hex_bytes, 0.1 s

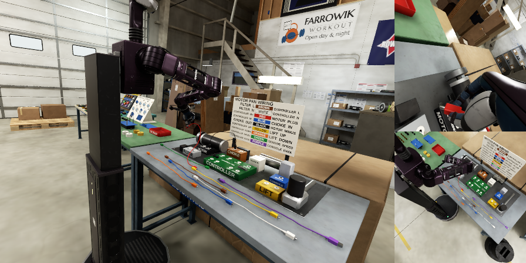R -38 270 1246, 17 98 -7, 39 0 92, 2, tips 14 29 104, 16 49 105, 6 38 53, -9 36 47, -18 35 43. Base. Camera 463, 2 24 97, 100 -8 0

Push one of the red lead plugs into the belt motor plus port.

6DC7F583B7E07467B0FFF7F77DC80D7F782680F800800800800800800800800800800800800
